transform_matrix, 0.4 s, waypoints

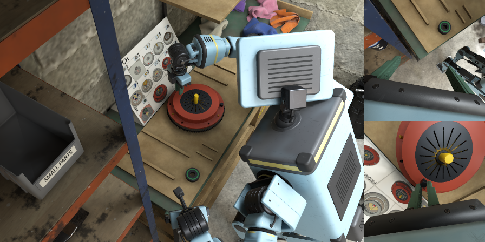R 610 -54 130, 0 0 -100, -92 39 0, 14. L 289 398 154, 33 -34 -88, -72 -70 0, 110. Base. Camera 89 724 1237, 31 -48 -82, -84 -55 0
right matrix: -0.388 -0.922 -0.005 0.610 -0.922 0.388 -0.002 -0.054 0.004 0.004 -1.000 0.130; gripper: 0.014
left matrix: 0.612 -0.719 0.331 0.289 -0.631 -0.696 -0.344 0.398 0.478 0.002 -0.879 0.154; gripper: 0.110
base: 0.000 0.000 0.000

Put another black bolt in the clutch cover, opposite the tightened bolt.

right matrix: -0.485 -0.874 -0.004 0.638 -0.874 0.485 0.003 -0.012 0.000 0.005 -1.000 0.119; gripper: 0.000
left matrix: 0.611 -0.719 0.331 0.289 -0.630 -0.695 -0.346 0.398 0.479 0.003 -0.878 0.154
